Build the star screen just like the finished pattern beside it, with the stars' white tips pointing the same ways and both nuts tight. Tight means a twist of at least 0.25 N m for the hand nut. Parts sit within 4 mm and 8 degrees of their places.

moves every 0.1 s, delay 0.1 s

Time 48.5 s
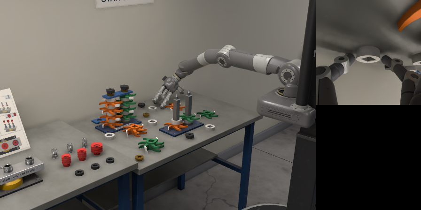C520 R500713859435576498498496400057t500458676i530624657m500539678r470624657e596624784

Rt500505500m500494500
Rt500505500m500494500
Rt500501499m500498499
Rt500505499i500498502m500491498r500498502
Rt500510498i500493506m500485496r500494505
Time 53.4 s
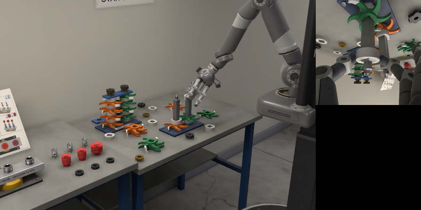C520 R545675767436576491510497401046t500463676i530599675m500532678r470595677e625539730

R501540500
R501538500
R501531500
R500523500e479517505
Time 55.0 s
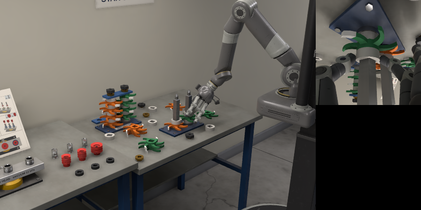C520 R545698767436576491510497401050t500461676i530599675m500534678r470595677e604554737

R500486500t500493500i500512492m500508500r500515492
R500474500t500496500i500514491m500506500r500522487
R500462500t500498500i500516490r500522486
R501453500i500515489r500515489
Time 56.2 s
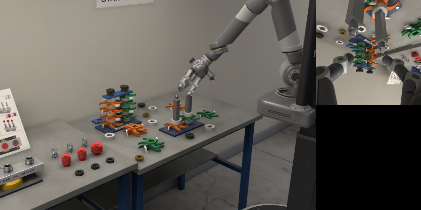C520 R532659759433575502496499400062t500456676i530624657m500542678r470624657e636534723

R458518474503509499500e463514477
R457521474503510497500e459518473
R456522476502510497500e459522472
R456524478501510497500
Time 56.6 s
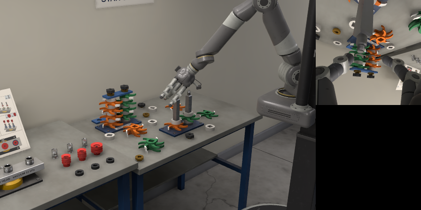C520 R513667748437576514481502402062t500456676i530624657m500542678r470624657e621540715

R456525481500510496500
R456527484498510496500
R456529489496510497500
R457531492496509497500
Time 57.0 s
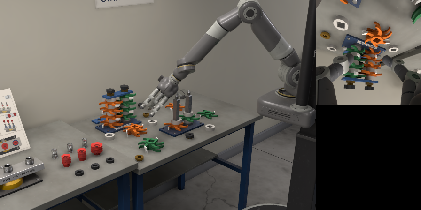C520 R496677741443580522468503405062t500456676i530624657m500542678r470624657e604552710

R458533495495507498500
R463531500495506499500
R470528505497504500500
R478521506498503500500
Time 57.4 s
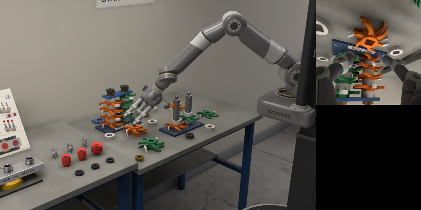C520 R477692739450584523455498411062t500456676i530624657m500542678r470624657e588568716

R486515506499502500500
R493508504499501500500
hold
R500500501500500501500
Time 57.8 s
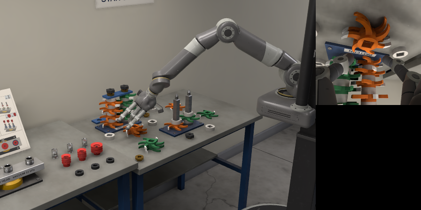C520 R472697741451584523453497412062t500456676i530624657m500542678r470624657e582577719

hold
hold
R500508500
R500517500
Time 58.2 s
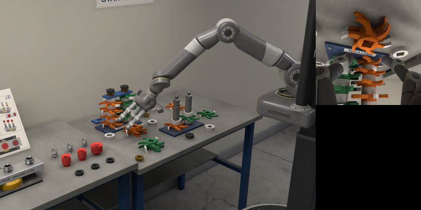C520 R472698741451584523453496412062t500456676i530624657m500542678r470624657e582577719

R500522500
R499520499t500504500m500496500
R501516499t500505500m500495500
R501510500m500495500
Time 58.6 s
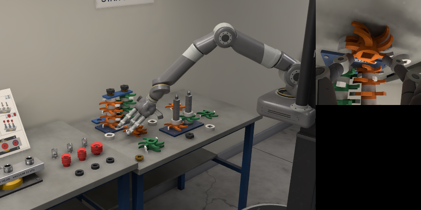C520 R471707740451584523453497412060t500457676i530624657m500540678r470624657e579582717

R500505500t500505500m500495500
Rt500499500m500495500
R500501500t500499500m500494500
Rm500494500
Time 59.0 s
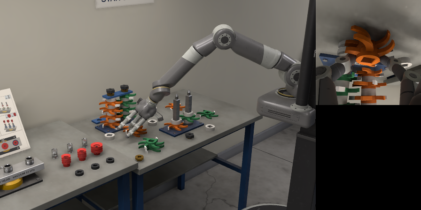C520 R472709740451584523453497412052t500460676i530624657m500536678r470624657e578584716

Rm500494499
Rt500503500m500496499
Rt500507499i500495504m500491497r500495504
Rt500510498i500493506m500487496r500493506
Ri500492506m500486496r500492506
Rt500509498i500492506r500492506
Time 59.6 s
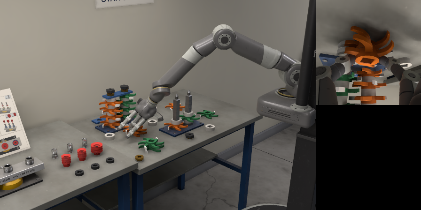C520 R472709740451584523453497412048t500461675i530620661m500532678r470620661e578584716

R500499500i500492506r500492506
R500494500t500509499i500492505m500487497r500492505
R500487500i500492505r500492505
R502479500500501500500i500492505m500488497r500492505
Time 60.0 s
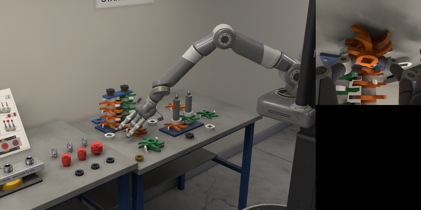C520 R472708740451584523453497412044t500463675i530611667m500530677r470611667e578583716

R506474501500503500500t500509498i500492505m500488497r500492505
R512470502500507500500i500492505m500488497r500492504
R518467502500512500500t500509498i500491504r500492504
R524464502500516500500i500494503r500493504
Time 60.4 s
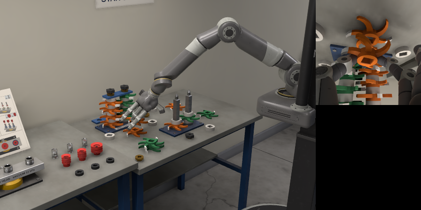C520 R474697741452584526448496415040t500464675i530602673m500528677r470602673e583575715

R527463503500518499500
R528464504500519499500i500498501
R527465504500519499500
R527466504501520499500
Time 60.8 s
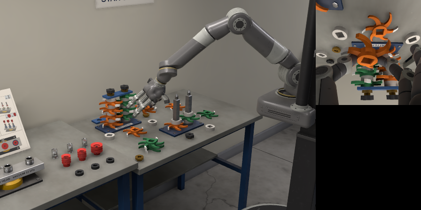C520 R487680743461584538426496433040t500465675i530596676m500528678r470595676e592564707

R526467504501520499500
R525469503500519499500
R524471504500519499500
R524472504501520499500
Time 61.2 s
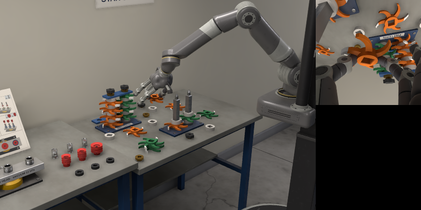C520 R499666745473584547410496457040t500465675i530595676m500528678r470595676e600556702

R523474504501520499500
R522476504500520499500
R522478504500520499500
R521481504501519499500
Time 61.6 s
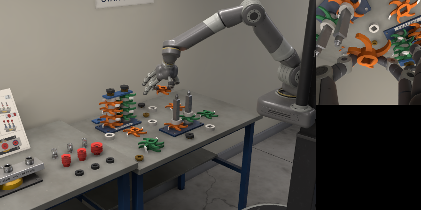C520 R509655747488584552401496485041t500465675i530595676m500528678r470595676e605553700

R520484503501519499500
R519488504500520499500
R517493505500520499500
R516500504501519499500
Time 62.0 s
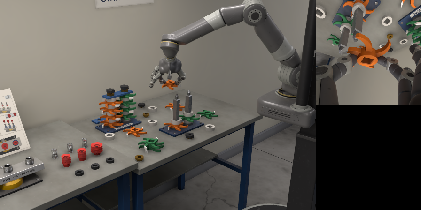C520 R518648748504584554401496514041t500465675i530595676m500529678r470595676e606552699

R514506503501518500500
R511514502500517500500
R507520502500514499500
R503520502500510499500
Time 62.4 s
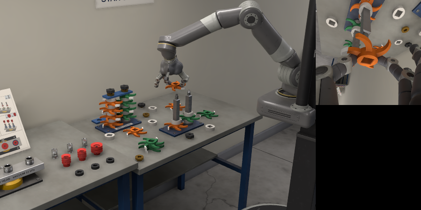C520 R524652749518584551408496539041t500465675i530595676m500529678r470595676e602555698

R501516501500506500500
R501508500500503500500
hold
hold
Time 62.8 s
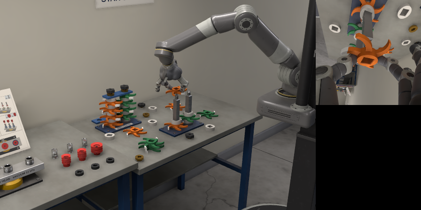C520 R525658750523584549412497547041t500465675i530595676m500529678r470595676e597560698

hold
R501506501498500501500
R501512501497500502500
R501515501497499503500
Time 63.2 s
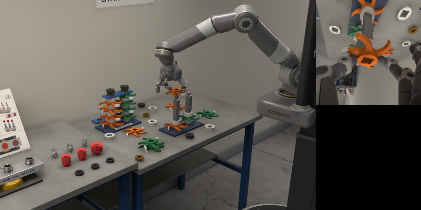C520 R525660750522585548412497547041t500465675i530595676m500529678r470595676e597560698

R501516500497499502500
R501515500
R501515500
R500519500
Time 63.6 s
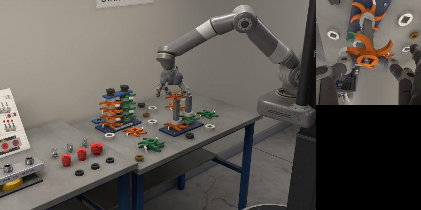C520 R525667750520587545411497546042t500464675i530595676m500530678r470595676e596560699

R500524500
R500532500501500500500
R499538499502500500500
R499540499502500500500
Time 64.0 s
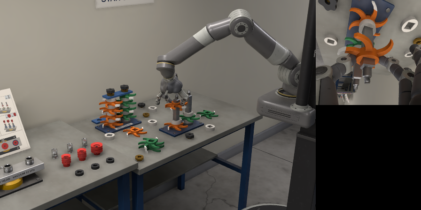C520 R525679750521586546412496547045t500463676i530595676m500531678r470595676e592565699

R499539499502500500500
R499532499
R499524499500499500500
R500514499
